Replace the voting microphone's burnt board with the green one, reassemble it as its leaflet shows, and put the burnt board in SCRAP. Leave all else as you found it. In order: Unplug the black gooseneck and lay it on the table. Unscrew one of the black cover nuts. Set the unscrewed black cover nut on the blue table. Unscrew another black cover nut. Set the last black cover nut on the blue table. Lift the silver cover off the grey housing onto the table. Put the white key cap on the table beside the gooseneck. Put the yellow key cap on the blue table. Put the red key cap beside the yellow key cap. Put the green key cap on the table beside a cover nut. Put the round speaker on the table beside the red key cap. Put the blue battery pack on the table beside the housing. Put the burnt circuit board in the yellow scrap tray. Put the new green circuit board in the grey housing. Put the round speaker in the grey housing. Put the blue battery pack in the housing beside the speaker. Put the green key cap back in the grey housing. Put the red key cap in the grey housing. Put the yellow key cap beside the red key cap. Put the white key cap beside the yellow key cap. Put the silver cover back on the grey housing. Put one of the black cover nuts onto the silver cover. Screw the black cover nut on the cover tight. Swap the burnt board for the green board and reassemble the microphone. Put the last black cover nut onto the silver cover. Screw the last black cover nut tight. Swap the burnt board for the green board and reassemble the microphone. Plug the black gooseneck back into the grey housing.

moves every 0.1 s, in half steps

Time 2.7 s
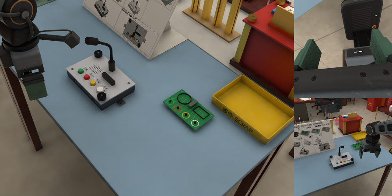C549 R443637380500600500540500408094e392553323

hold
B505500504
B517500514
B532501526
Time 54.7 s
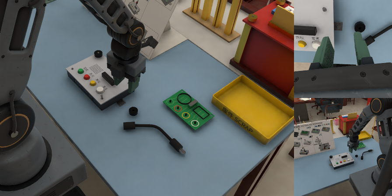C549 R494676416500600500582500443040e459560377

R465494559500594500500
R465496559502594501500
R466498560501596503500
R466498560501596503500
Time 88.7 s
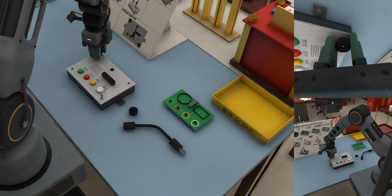C549 R469685459499600500528500596027e451574404

R501500498501392498500
R503500499501392498500
R503500499501390498500
R500500500500398500500
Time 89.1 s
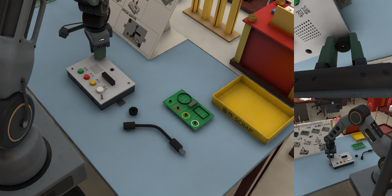C549 R469685459500600500448500585027e451574404

R500496500500438500500
R500492500502478501500
R500492500
hold
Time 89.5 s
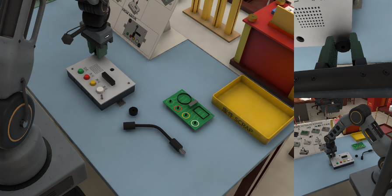C549 R469684459499600501426499567027e451574403

hold
R500492500
R500482500
R500478500
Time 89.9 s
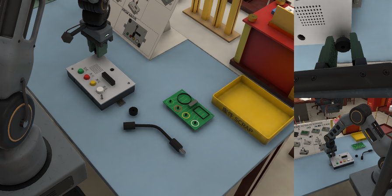C549 R469682459499600501426499567027e450573402

R500482500
R500488500
hold
hold
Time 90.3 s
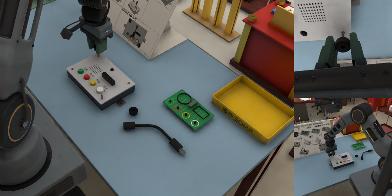C549 R469679459499600501426499567027e450571401

hold
R494488500500512500500
R480478501500526500500
R463478503498546499500
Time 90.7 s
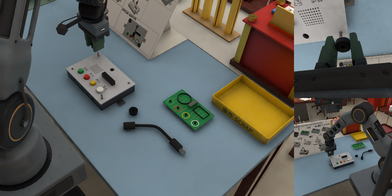C549 R467677460500600501433499574027e449570400

R447484505498568499500
R437490508500580500500
R433496507502584501500
R431500506499588502500
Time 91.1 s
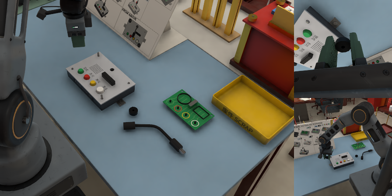C549 R452675461500600500492500600027e442568399

R431502506499588502500
R433506507500588500500
R434512505500588500500
R436524506499582502500
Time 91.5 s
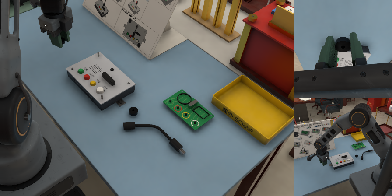C549 R437677462501600500556500583027e436569401

R445538505501572503500
R467554502502544501500
R489566500
R500560500
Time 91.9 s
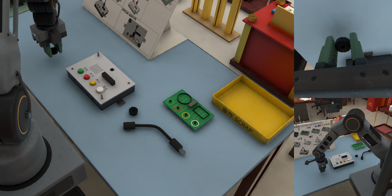C549 R431689463500600500576500565027e432575407

R502544501
R500530500500500500500
R501520498
R500510500
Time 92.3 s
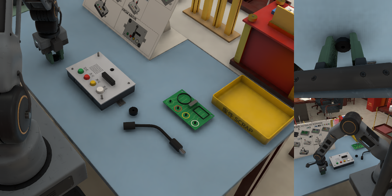C549 R431695463500600500576500565027e432579411

hold
hold
R501502498500500500515
R501502498500500500514
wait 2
